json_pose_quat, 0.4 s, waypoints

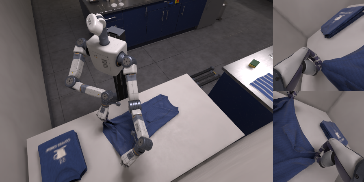R 459 216 94, 2 0 -100, 100 5 2, 0, tips 16 39 123, 17 54 124, 6 45 63, -10 43 56, -22 42 51. L 647 510 112, 15 -8 -99, -85 50 -17, 0, tips 16 -43 122, 21 -56 125, 5 -55 124, -13 -52 122, -28 -53 109. Base. Camera 790 669 1183, -52 -27 -81, -47 88 0
{"right": {"position": [0.459, 0.216, 0.094], "rotation": [0.008, 0.689, 0.725, 0.009], "gripper": 0.000, "thumb": [0.016, 0.039, 0.123], "index": [0.017, 0.054, 0.124], "middle": [0.006, 0.045, 0.063], "ring": [-0.010, 0.043, 0.056], "little": [-0.022, 0.042, 0.051]}, "left": {"position": [0.647, 0.510, 0.112], "rotation": [0.044, -0.496, 0.864, -0.074], "gripper": 0.000, "thumb": [0.016, -0.043, 0.122], "index": [0.021, -0.056, 0.125], "middle": [0.005, -0.055, 0.124], "ring": [-0.013, -0.052, 0.122], "little": [-0.028, -0.053, 0.109]}, "base": [0.000, 0.000, 0.000]}

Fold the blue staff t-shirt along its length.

{"right": {"position": [0.446, 0.184, 0.113], "rotation": [0.020, 0.714, 0.700, 0.023], "thumb": [0.016, 0.048, 0.120], "index": [0.019, 0.045, 0.121]}, "left": {"thumb": [0.016, -0.051, 0.119], "index": [0.020, -0.050, 0.123], "middle": [0.004, -0.053, 0.124], "little": [-0.027, -0.054, 0.109]}}
